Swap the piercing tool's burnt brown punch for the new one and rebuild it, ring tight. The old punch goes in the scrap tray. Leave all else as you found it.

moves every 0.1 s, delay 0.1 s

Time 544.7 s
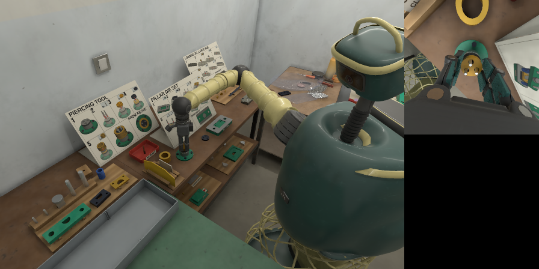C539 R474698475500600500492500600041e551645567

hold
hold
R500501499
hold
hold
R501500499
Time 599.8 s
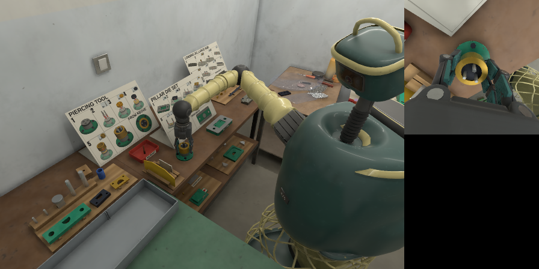C539 R474702475500600500600500491054e551644567

R501500499500518500500
R501500499500516500500
R501500499500513500500
R501500499500509500500
hold
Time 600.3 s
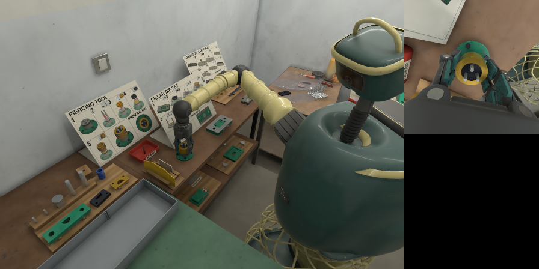C539 R474702475500600500594500465054e551645567

hold
R501500499500501500520
hold
hold
hold
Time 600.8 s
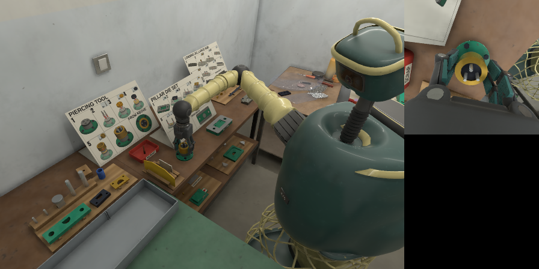C539 R474702475500600500592500461073e551645567

R500499500500499500500
R500499499500494500500
R500499499500489500500
R500500499500484500500
R500500500500481500500
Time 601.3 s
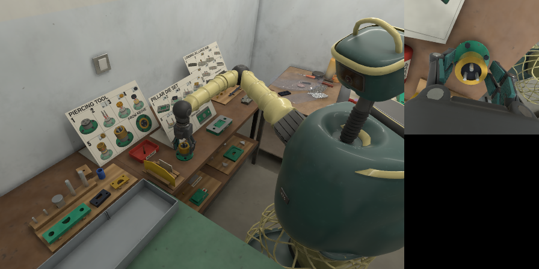C539 R474702475500600500595500469074e551644567

R500500500500472500500
R501499500500463500500
R501499499500457500500
R500500499500453500500
R499500499500451500500
